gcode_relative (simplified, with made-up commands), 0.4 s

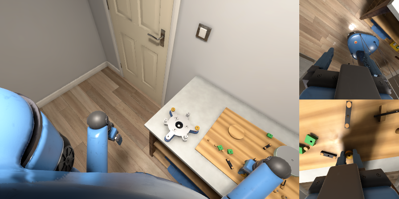R 326 -403 35, 1 -1 -100, -43 -90 0, 25. L 264 287 110, 0 0 -100, 0 -100 0, 94. Base. Camera 98 21 836, 53 17 -83, 31 -95 0

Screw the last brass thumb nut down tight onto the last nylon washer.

T1 G91 G1 X11.1 Y65.0 Z38.7 A0.0 B0.0 C5.4 S0.5
